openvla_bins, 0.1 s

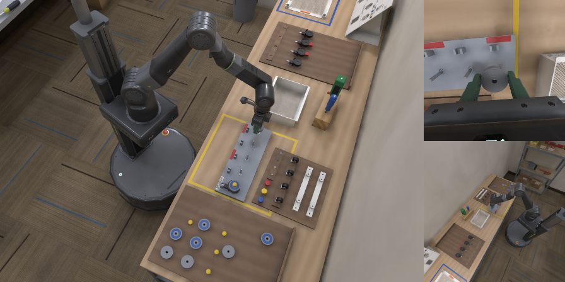R 211 -66 1565, -1 51 86, 40 -79 47, 49. Base. Camera 2189, 0 -50 -86

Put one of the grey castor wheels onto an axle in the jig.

129 129 132 128 128 128 83 128 128 128
